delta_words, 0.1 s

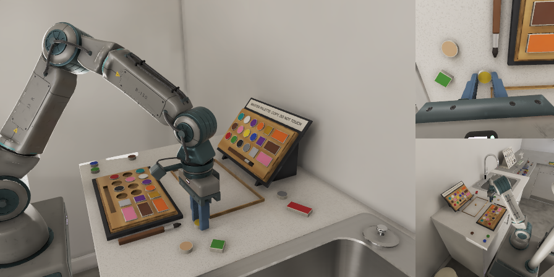R -33 431 598, 0 100 0, -47 0 88, 27. Base. Camera 447, -1 36 93, 100 4 0

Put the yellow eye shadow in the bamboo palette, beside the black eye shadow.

R left 1 up 7 away 2 tipaway 0 close 2 B500500500
